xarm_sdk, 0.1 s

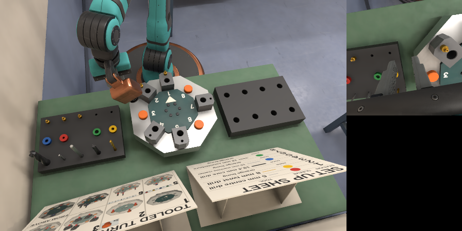R 459 -120 155, 0 1 -100, -26 97 1, 28. Camera 905 34 777, -47 4 -88, 3 100 3
arm.set_servo_cartesian([459.4, -120.1, 154.7, 179.6, 0.2, -165.0])
arm.set_gripper_position(216)

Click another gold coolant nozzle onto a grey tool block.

arm.set_servo_cartesian([479.1, -181.7, 132.0, 180.1, 0.0, -165.0])
